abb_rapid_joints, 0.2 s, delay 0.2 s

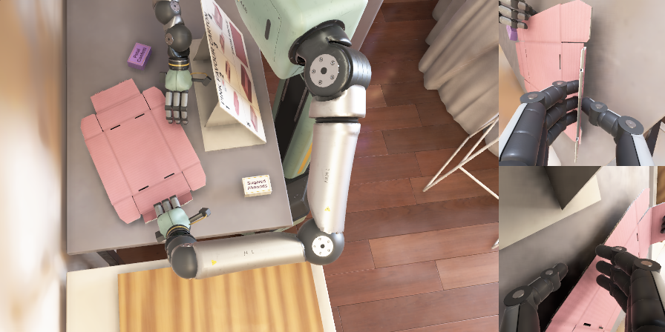R joints 33 60 -89 131 -12 -32 54, 324 -57 39, 29 60 -74, 44 61 66, 37, tips 0 -28 145, 23 26 147, 0 26 147, -23 26 147. L joints 40 55 -54 87 -71 18 23, 468 212 63, -10 -70 -71, -7 71 -70, 0, tips 0 6 141, 23 -9 145, 0 -9 145, -23 -8 145. Torso joints 815. Base. Camera 534 605 1285, -24 -31 -92, -89 45 8
T_ROB_R: MoveAbsJ [33.3,60.4,-88.9,130.6,-12.4,-32.1,54.2], vmax, fine, tool0;
T_ROB_R: g_MoveTo 37.0;
T_ROB_R: Set_thumb [0.0,-28.3,145.1];
T_ROB_R: Set_index [23.0,26.4,146.6];
T_ROB_R: Set_middle [0.0,26.4,146.6];
T_ROB_R: Set_ring [-23.0,26.4,146.6];
T_ROB_L: MoveAbsJ [40.5,54.7,-54.2,87.0,-70.6,18.3,22.6], vmax, fine, tool0;
T_ROB_L: g_MoveTo 0.0;
T_ROB_L: Set_thumb [0.0,6.1,141.2];
T_ROB_L: Set_index [23.0,-8.8,145.3];
T_ROB_L: Set_middle [0.0,-8.5,145.0];
T_ROB_L: Set_ring [-23.0,-8.1,144.9];
Set_torso [815.4];
Set_base [0.0,0.0,0.0];

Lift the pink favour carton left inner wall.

T_ROB_R: MoveAbsJ [33.7,58.8,-87.1,128.8,-12.3,-35.1,58.6], vmax, fine, tool0;
T_ROB_R: g_MoveTo 27.9;
T_ROB_R: Set_thumb [0.0,-24.3,145.0];
T_ROB_R: Set_index [23.0,23.5,146.5];
T_ROB_R: Set_middle [0.0,23.5,146.5];
T_ROB_R: Set_ring [-23.0,23.5,146.5];
T_ROB_L: MoveAbsJ [40.6,54.6,-54.3,86.9,-70.9,18.3,22.5], vmax, fine, tool0;
T_ROB_L: Set_thumb [0.0,-15.9,127.4];
T_ROB_L: Set_index [23.0,6.0,138.3];
T_ROB_L: Set_middle [0.0,4.8,139.0];
T_ROB_L: Set_ring [-23.0,5.0,139.0];
